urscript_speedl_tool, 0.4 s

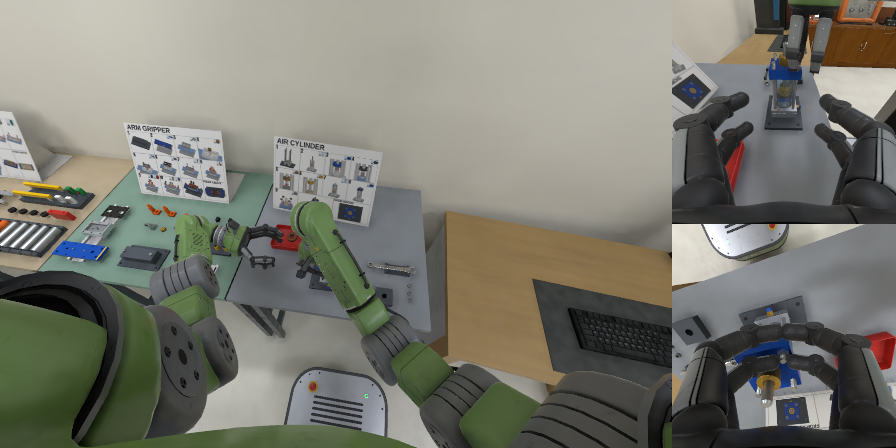R -52 681 324, 0 100 0, -92 0 39, 0, tips 18 -7 130, 18 5 130, -18 11 131, -18 -13 131. L -192 671 387, 96 26 -14, -14 0 -99, 72, tips 18 44 147, 18 -44 147, -18 -43 147, -18 44 146. Base. Camera 830, 0 81 59, 100 0 0

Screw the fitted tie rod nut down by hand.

speedl(in_tool([-0.008, 0.025, 0.000, 0.00, 0.01, 1.49]), a=5) # right
rq_move(255) # right
set_thumb([0.000, 0.003, -0.003]) # right
set_index([0.000, -0.009, -0.005]) # right
set_middle([0.000, -0.008, -0.007]) # right
set_ring([0.000, 0.007, -0.006]) # right
speedl(in_tool([0.000, 0.000, 0.000, 0.00, 0.00, 0.00]), a=5) # left
rq_move(110) # left
set_thumb([0.000, 0.000, 0.000]) # left
set_index([0.000, 0.000, 0.000]) # left
set_middle([0.000, 0.000, 0.000]) # left
set_ring([0.000, 0.000, 0.000]) # left
set_base([0.000, 0.000, 0.000])
